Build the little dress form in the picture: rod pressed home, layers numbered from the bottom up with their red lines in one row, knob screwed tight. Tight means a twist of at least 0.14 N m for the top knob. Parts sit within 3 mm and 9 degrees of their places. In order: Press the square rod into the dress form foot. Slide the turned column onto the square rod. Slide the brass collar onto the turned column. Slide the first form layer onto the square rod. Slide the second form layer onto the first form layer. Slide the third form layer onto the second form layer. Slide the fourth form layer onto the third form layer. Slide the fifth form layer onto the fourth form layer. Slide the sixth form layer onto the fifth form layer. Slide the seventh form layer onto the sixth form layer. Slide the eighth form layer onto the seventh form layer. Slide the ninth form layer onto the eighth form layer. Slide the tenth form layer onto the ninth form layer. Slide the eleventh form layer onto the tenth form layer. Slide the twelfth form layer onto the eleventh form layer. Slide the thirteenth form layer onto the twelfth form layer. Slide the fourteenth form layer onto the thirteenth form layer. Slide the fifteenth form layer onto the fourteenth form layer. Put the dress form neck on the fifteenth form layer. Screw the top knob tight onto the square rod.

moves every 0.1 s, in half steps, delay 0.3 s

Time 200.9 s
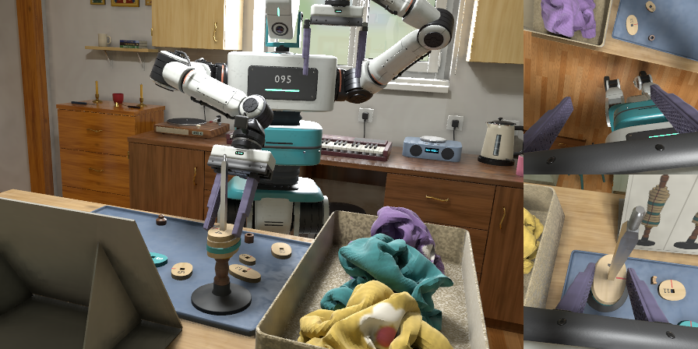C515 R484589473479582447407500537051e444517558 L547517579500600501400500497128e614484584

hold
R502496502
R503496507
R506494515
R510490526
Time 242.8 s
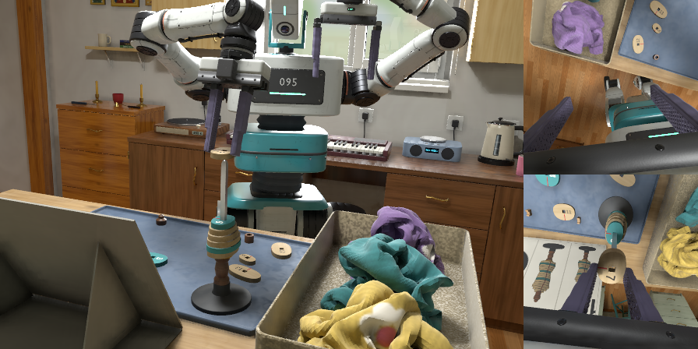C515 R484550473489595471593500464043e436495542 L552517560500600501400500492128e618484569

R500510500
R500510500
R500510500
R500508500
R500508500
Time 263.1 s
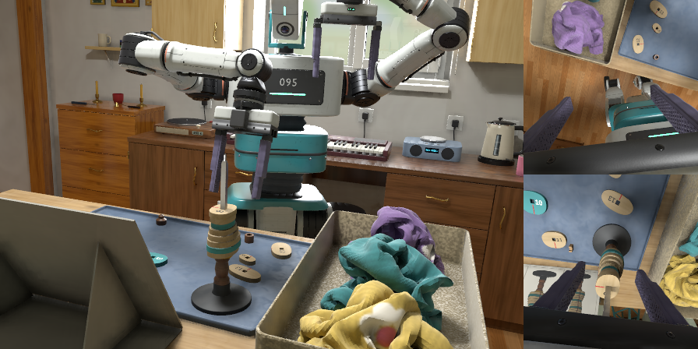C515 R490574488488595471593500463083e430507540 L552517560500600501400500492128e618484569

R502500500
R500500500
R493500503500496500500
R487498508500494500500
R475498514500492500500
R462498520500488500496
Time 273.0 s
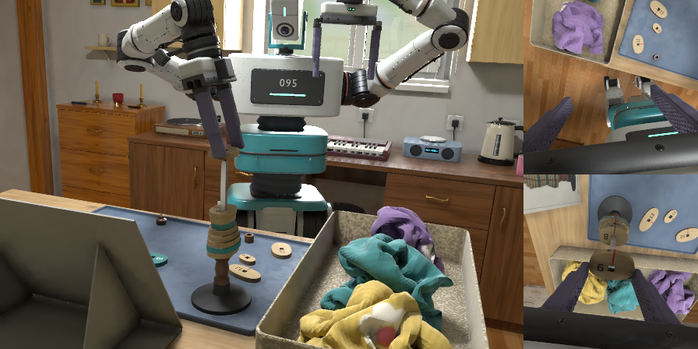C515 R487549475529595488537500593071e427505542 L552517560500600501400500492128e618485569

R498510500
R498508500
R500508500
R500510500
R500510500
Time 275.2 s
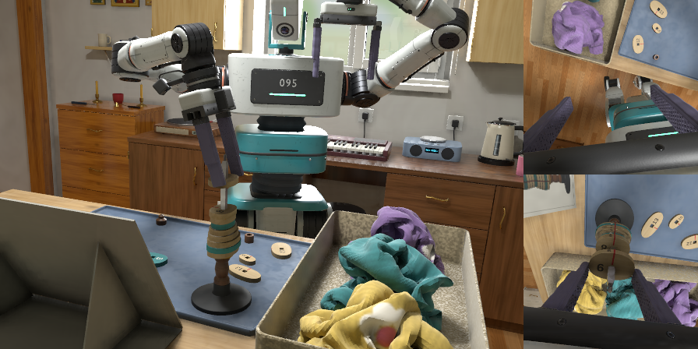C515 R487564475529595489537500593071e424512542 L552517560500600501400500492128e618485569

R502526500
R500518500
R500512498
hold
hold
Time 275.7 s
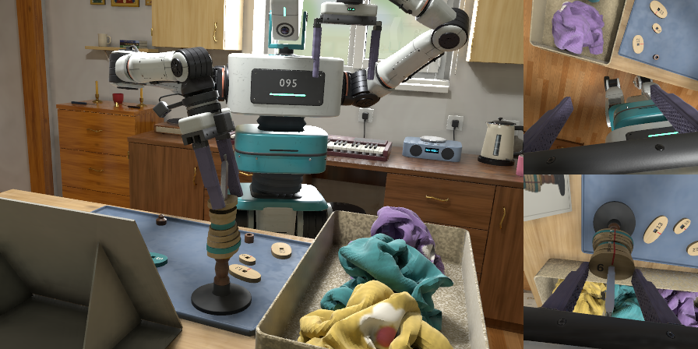C515 R487574475529595489537500593071e422517542 L552517560500600501400500492128e618485569

R500500500500500500514
hold
hold
hold
hold
hold
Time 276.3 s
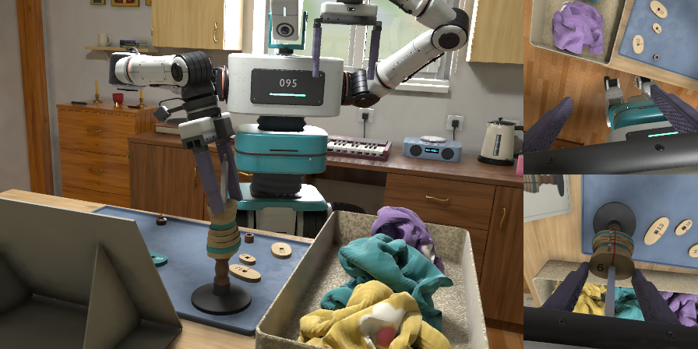C515 R487576475529595489537500593072e422517542 L552517560500600501400500492128e618485569

hold
R496500501
R489498504
R478492509
R470488513e475488516
R461486516
R454484519
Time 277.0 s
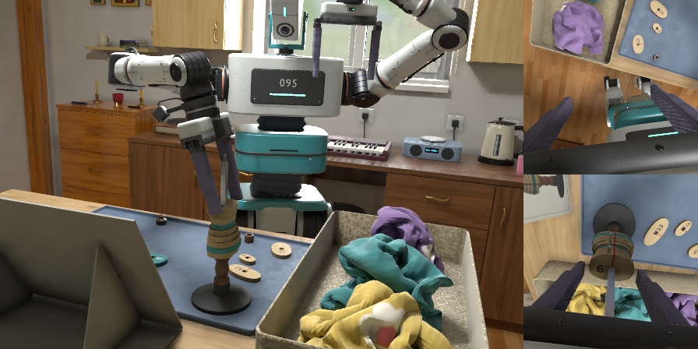C515 R486576475529595489537500593085e421517542 L552517560500600501400500492128e618485569

R457486518
R465488515
R476492508
R485496504
hold
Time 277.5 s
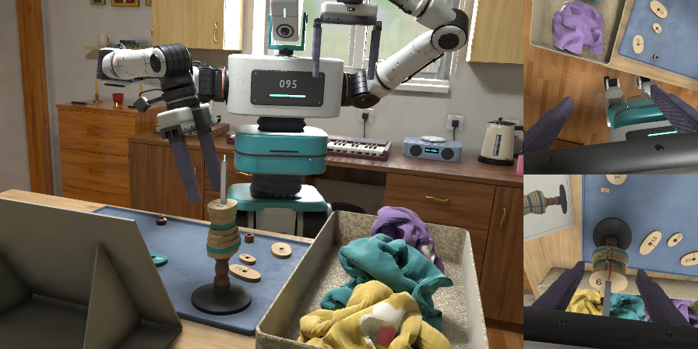C515 R476572480529595488537500593085e413515548 L552517560500600501400500492128e617485569

R498500502
hold
hold
hold
hold
R497504504
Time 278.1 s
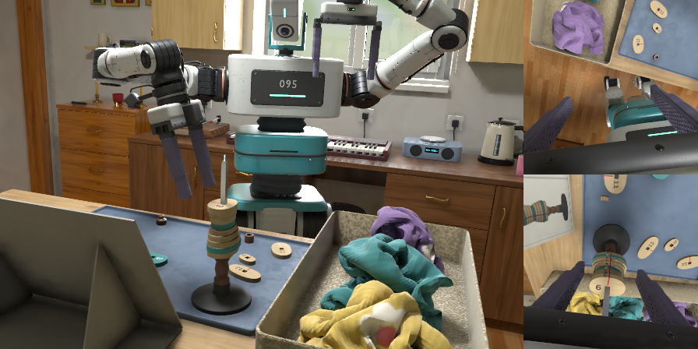C515 R472571481529595489537500593085e410515550 L552517560500600501400500492128e617485569

R493510507
R485520516
R480528523
R475536529
R472542536500500500495
R465552543500502500500
R458560548
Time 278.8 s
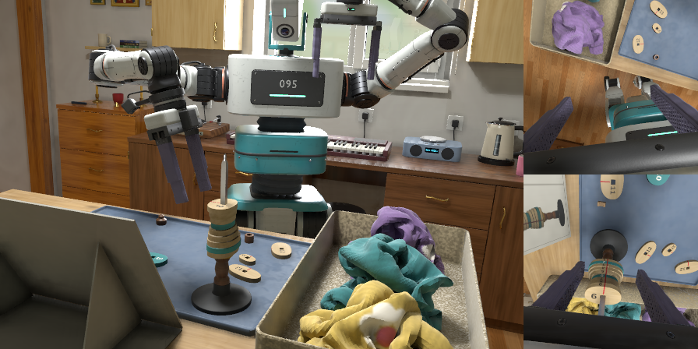C515 R469575484529595489537500593085e406517553 L552517560500600501400500492128e617485569

R453566551500500500505
R455566552500500500496
R457564552
R457562552
R460560548502500500506
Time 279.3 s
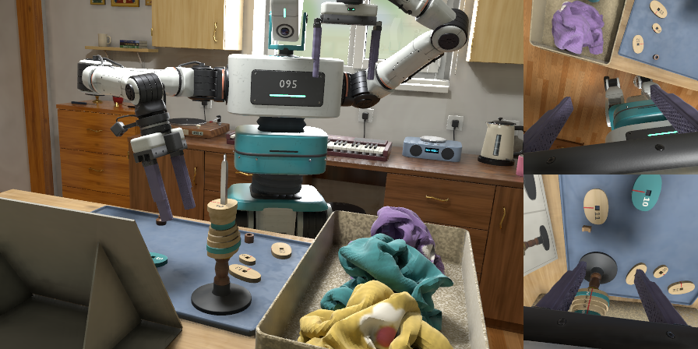C515 R459590496529595488538501593080e395524564 L552517560500600501400500492128e617485569

R463558545e479508545
R465558541
R470558536
R480554527
R487546516
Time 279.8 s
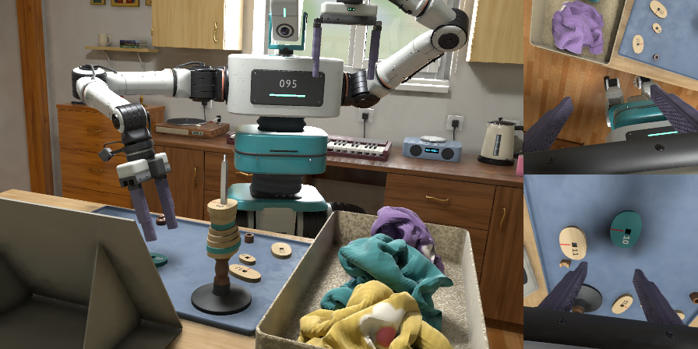C515 R448607510528595488538500592076e386529578 L552517560500600501400500492128e618485569

R493540507500502500500
R498534502
R502526500
R500518500
hold
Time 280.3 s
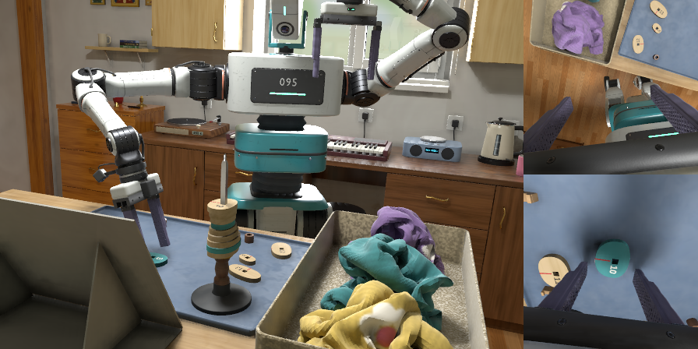C515 R442621516528595488538500592076e385531583 L552517560500600501400500492128e618484568

R500502500
R500500500500500500473
hold
R500500500
hold
hold
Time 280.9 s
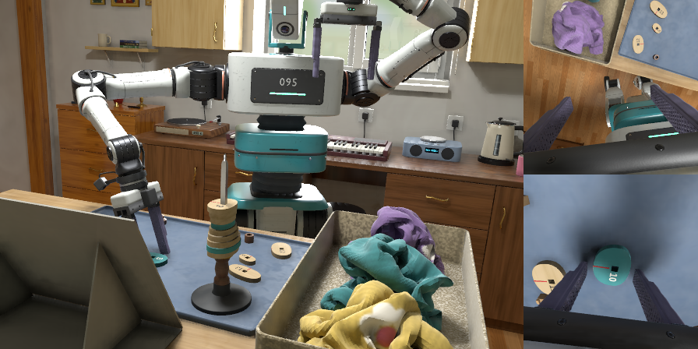C515 R443625516528595488539500592076e385532582 L552517560500600501400500492128e618484568

hold
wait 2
R500494500
R500486500
R500472500
R500460500
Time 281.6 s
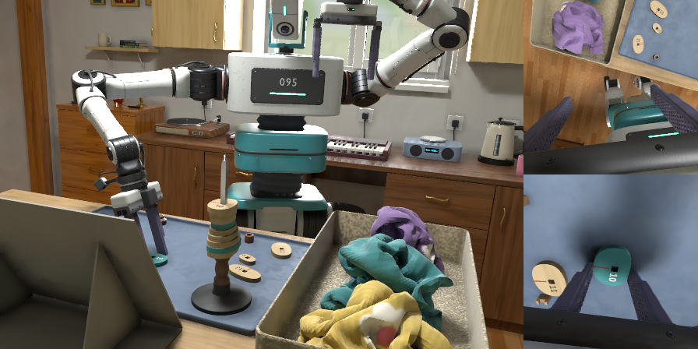C515 R443625516528595488539500592057e385532582 L552517560500600501400500492128e618484568

R502444498500502500500
R507430495500508500500
R512422488500518500500
R517422484502526500500
R519430481502530500500
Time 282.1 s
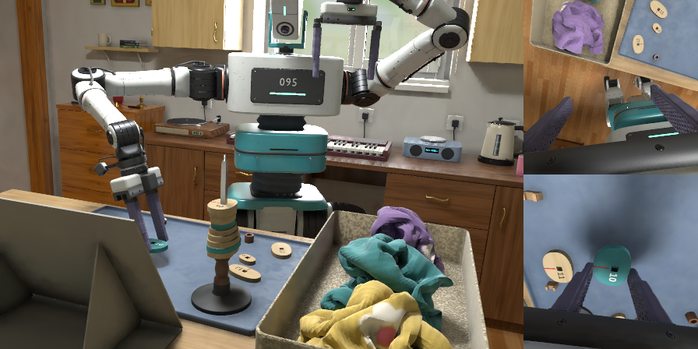C515 R443614516528595487540500592057e384530584 L552517560500600501400500492128e618484568

R522438477500534500500e507482483
R524444477500536500500 Le498504502
R524446477500536500500e510482475
R522444477500534500500 Le498504502
R522442475498534500500e515474470
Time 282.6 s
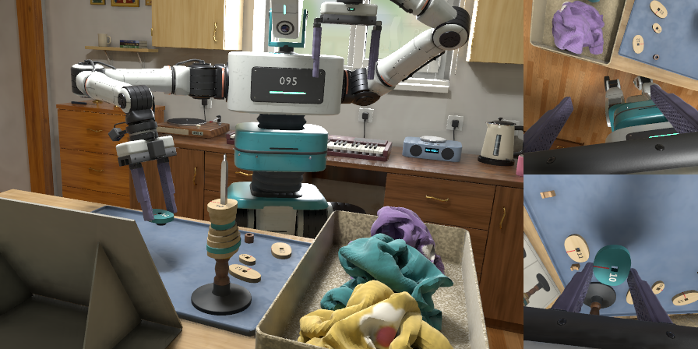C515 R448594511523595480564500577057e385527583 L552517560500600501400500492128e618484568

R524448477500536500500
R524446473500536500500
R524450475500536500500
R524448477500536500500
R522446477500536500500e530466464
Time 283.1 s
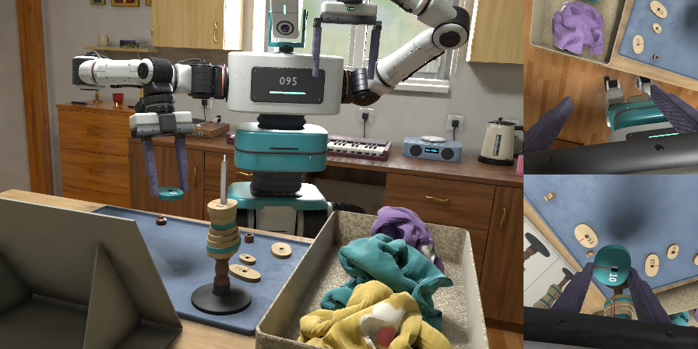C515 R454579504515595473586500551057e388521574 L552517560500600501400500492128e618484569

R522444475500534500500
R522444475500534500500
R522444475498536500500
R522446475498534500500
R524448475500534500500
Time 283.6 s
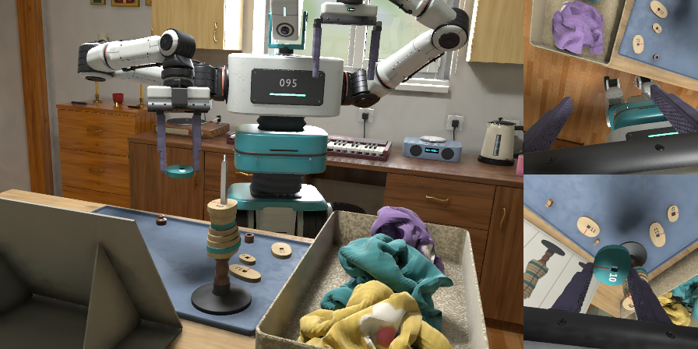C515 R461564497506595470598500520057e397514564 L552517560500600501400500492128e618485569

R529450470500534500500
R534454467500532500500
R539460459498530500500
R544468454498528502500
R548482451498522502500e578476468
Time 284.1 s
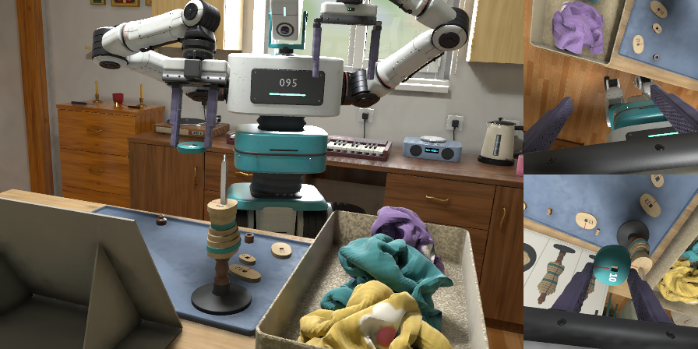C515 R468550490496595470599500487057e409505554 L552517560500600501400500492128e618484569

R548494449498516500500
R539504456498510500500
R528512466498506500500
R516516478498504500500
R507514491
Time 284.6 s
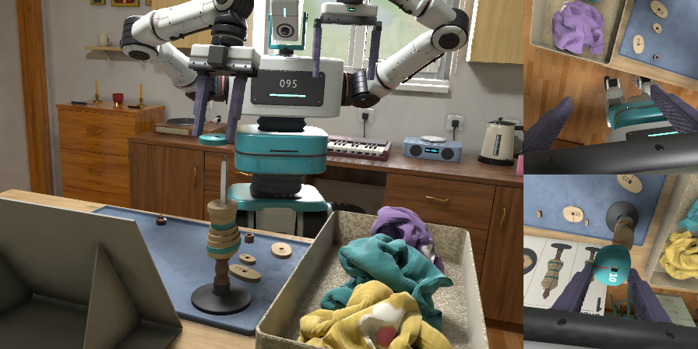C515 R480544477489595472594500465057e430498544 L552517560500600501400500492128e617485569

hold
R500502500
hold
hold
hold
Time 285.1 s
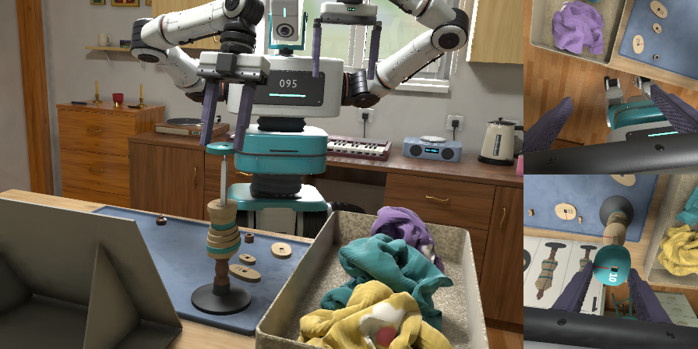C515 R483547473488595471593500463057e436499541 L552517560500600501400500492128e617485569

hold
R498500500
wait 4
R500504500
R500506502
R500508502
R498508500
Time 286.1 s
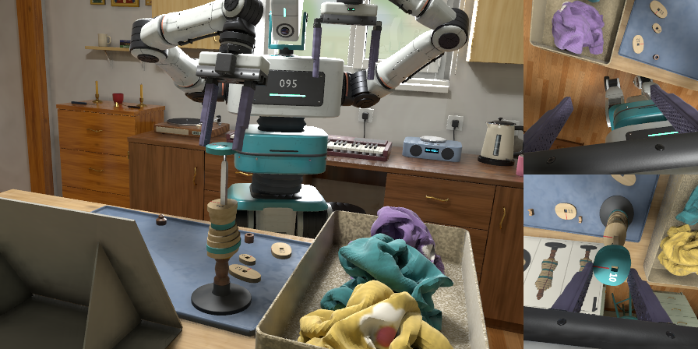C515 R483547473488595471593500463057e436499541 L552517560500600501400500492128e617485569

R498508500
R500508500
R502508500
R502510500
R500510500
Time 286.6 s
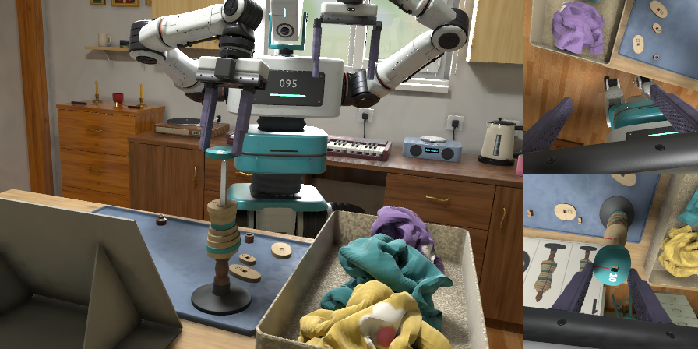C515 R483549473488595471593500463057e435500541 L552517560500600501400500492128e617485569

R500510500
R500508500
R500508502
R500508502
R500508500
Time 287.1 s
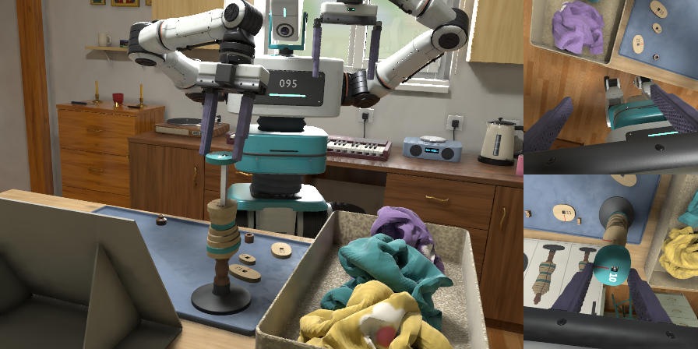C515 R483552473488595471593500463057e434501541 L552517560500600501400500492128e617485569

R500508500
R500508500
hold
R500500500
hold
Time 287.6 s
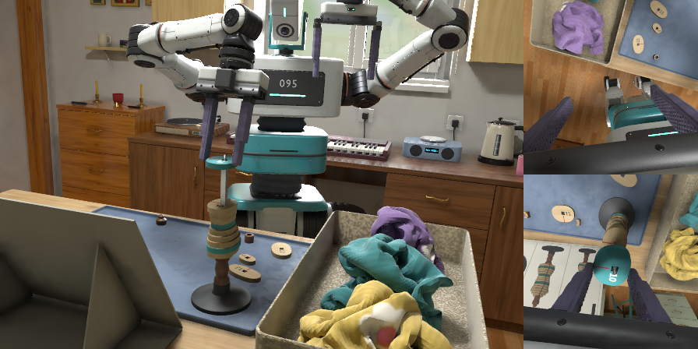C515 R483554474488595471593500463057e434502541 L552517560500600501400500492128e617485569

hold
R500502500
R500508500
R500516500
R498520500
R498526500
R498532500
R500538500
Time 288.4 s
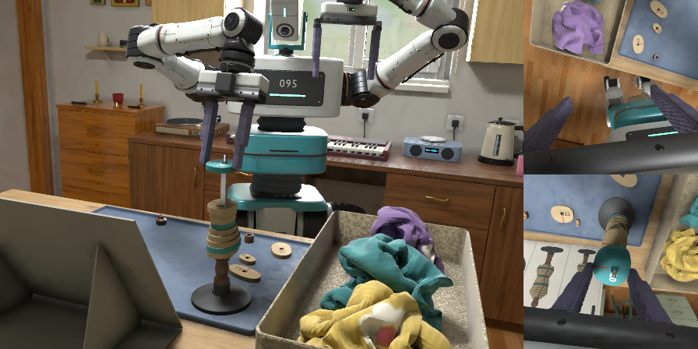C515 R483556474488595471593500463057e433503540 L552517560500600501400500492128e617485569

R500540500
R498538502
R498534502
R498530502
R498522500
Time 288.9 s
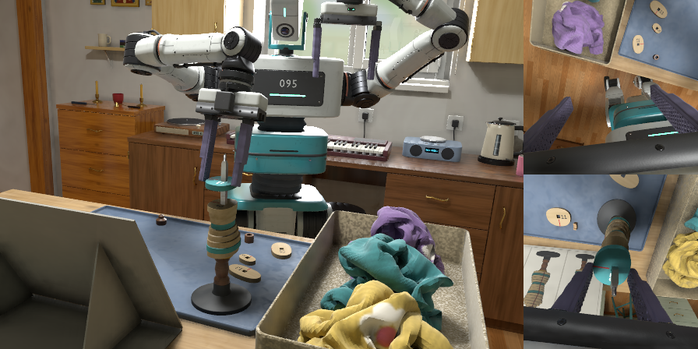C515 R483565473488595471593500463057e432508540 L552517560500600501400500492128e617485569

R500516500
R500512500
hold
hold
hold
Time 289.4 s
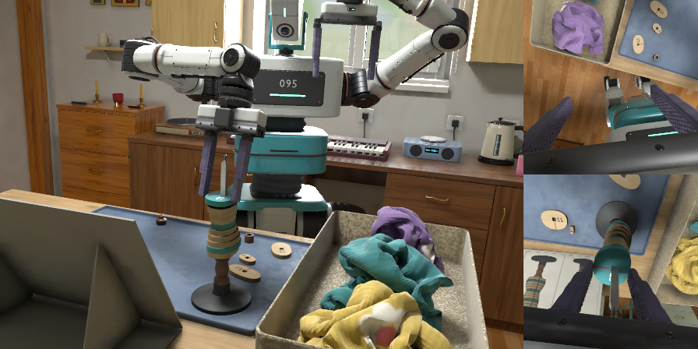C515 R483572473488595471593500463057e431511539 L552517560500600501400500492128e617485569

R500500500500500500515
hold
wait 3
R500500500
R502500502
R503498509
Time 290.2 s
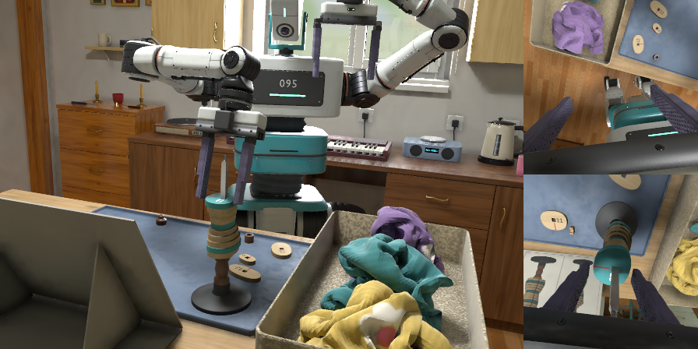C515 R483573473488595471593500463072e431511539 L552517560500600501400500492128e617485569

R506494515
R510490524
R515490535
R518488543
R518486543e497482506
